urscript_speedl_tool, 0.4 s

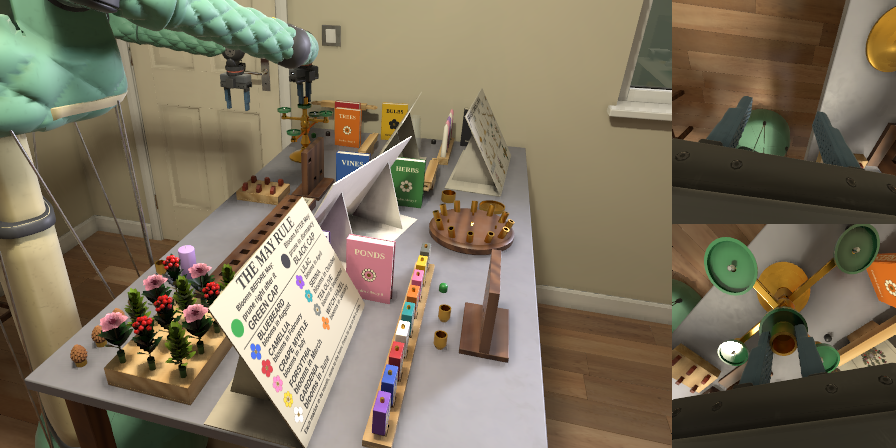R -118 514 1981, 0 100 0, 70 0 72, 26. L -371 536 1963, 0 100 0, 92 -1 -39, 69. Base. Camera 750, 0 47 88, 100 0 0

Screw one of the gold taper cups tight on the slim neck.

speedl(in_tool([-0.001, 0.000, 0.000, 0.00, 0.00, 0.02]), a=5) # right
rq_move(161) # right
speedl(in_tool([0.000, 0.000, 0.000, 0.00, 0.00, 0.00]), a=5) # left
rq_move(95) # left
set_base([0.000, 0.000, 0.000])
